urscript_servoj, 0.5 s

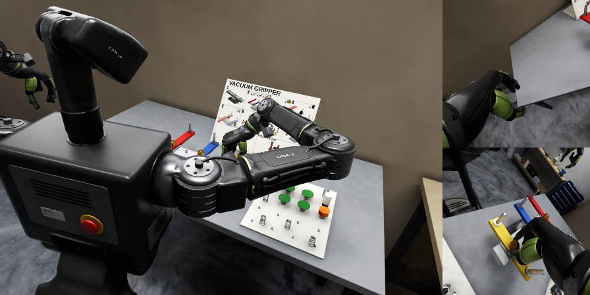R joints 95 58 -98 97 128 -74 -74, 422 -215 111, 0 0 -100, -28 96 0, 8, tips 15 30 124, 16 63 125, 6 43 70, -10 40 63, -21 39 57. L joints 84 104 -51 124 96 -82 23, 329 422 265, 0 0 -100, -100 0 0, 42, tips 15 -19 124, 23 -76 125, 6 -76 125, -10 -40 66, -21 -39 59. Torso joints 408. Base. Camera -357 -344 660, 83 18 -53, 25 -97 6
servoj([1.6635, 1.0183, -1.7026, 1.6942, 2.2317, -1.2914, -1.2857]) # right
rq_move(233) # right
set_thumb([0.015, 0.030, 0.124]) # right
set_index([0.016, 0.063, 0.125]) # right
set_middle([0.006, 0.043, 0.070]) # right
set_ring([-0.010, 0.040, 0.063]) # right
set_little([-0.021, 0.039, 0.057]) # right
servoj([1.4673, 1.8160, -0.8951, 2.1669, 1.6739, -1.4306, 0.4051]) # left
rq_move(143) # left
set_thumb([0.015, -0.019, 0.124]) # left
set_index([0.023, -0.076, 0.125]) # left
set_middle([0.006, -0.076, 0.125]) # left
set_ring([-0.010, -0.040, 0.066]) # left
set_little([-0.021, -0.039, 0.059]) # left
set_torso([0.408])
set_base([0.000, 0.000, 0.0000])

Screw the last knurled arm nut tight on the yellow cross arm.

servoj([1.6927, 1.1642, -1.7279, 1.8997, 2.0393, -1.0086, -0.7808]) # right
rq_move(255) # right
set_thumb([0.019, 0.060, 0.112]) # right
set_index([0.021, 0.033, 0.111]) # right
set_middle([0.006, 0.044, 0.065]) # right
set_ring([-0.009, 0.040, 0.057]) # right
set_little([-0.021, 0.041, 0.053]) # right
servoj([1.4670, 1.8150, -0.8948, 2.1669, 1.6734, -1.4311, 0.4059]) # left
rq_move(142) # left
set_little([-0.022, -0.039, 0.059]) # left
set_base([0.000, 0.000, -0.0002])
